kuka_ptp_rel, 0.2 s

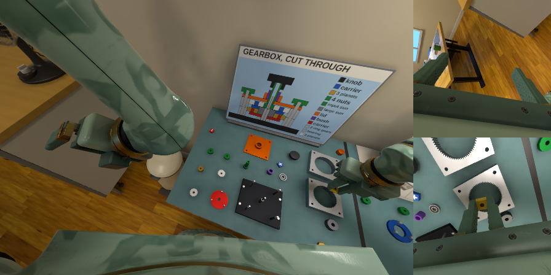R joints 71 94 -88 133 -131 80 52, 304 -393 845, 1 2 -100, -54 -84 -2, 17. L joints 152 -1 -134 138 156 -105 139, 291 242 1047, 3 85 -53, 20 -52 -83, 110. Torso joints 289. Base. Camera 157 3 1312, 56 3 -83, 5 -100 0

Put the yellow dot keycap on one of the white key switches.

R: PTP_REL {A1 3.14, A2 8.70, A3 -6.26, A4 -0.80, A5 3.44, A6 -5.79, A7 -8.76}
R: GRIP(0.0)
L: PTP_REL {A1 -0.34, A2 -0.10, A3 -0.13, A4 -0.08, A5 -0.25, A6 0.12, A7 0.09}
SET_torso({t1 1.3})
